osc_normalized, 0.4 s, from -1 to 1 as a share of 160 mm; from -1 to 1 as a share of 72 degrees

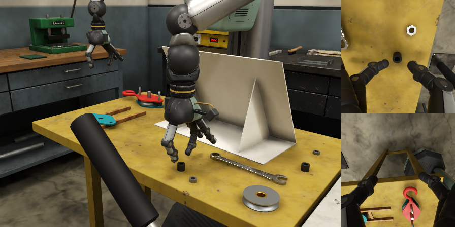R 462 -298 1003, 0 0 -100, -94 -33 0, 72, tips 0 -46 145, 23 103 129, 0 44 147, -23 102 129. L 493 491 911, 0 1 -100, 95 33 0, 32, tips 0 26 145, 23 -99 132, 0 -24 146, -23 -102 130. Base. Camera 864 1139 1263, -44 -84 -32, -89 46 0

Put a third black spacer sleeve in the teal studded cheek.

[0.000, 0.000, 0.000, 0.000, 0.000, 0.000, -0.14, 0.000, 0.000, 0.000, 0.000, 0.000, 0.000, 0.000, 0.000, 0.000, 0.000, 0.000, 0.000, -0.004, -0.012, -0.089, 0.000, 0.000, 0.000, 0.49, 0.000, 0.000, 0.000, 0.000, 0.000, 0.000, 0.000, 0.000, 0.000, 0.000, 0.000, 0.000, 0.000, 0.000, 0.000]
